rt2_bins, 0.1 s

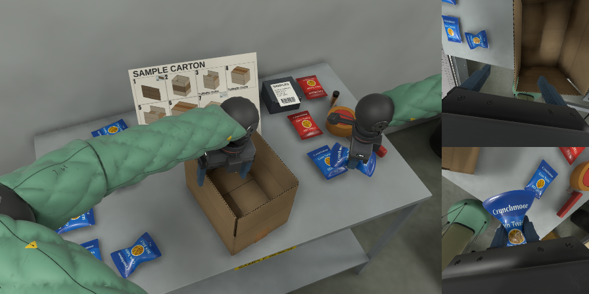R 671 -205 233, 5 -7 -100, 76 -64 8, 30. L 717 167 297, 0 15 -99, -9 -98 -15, 100. Base. Camera 241 385 1110, 55 -25 -80, -39 -92 2

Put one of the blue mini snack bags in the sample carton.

0 131 141 137 128 126 116 187 128 141 127 127 129 115 16 128 128 128
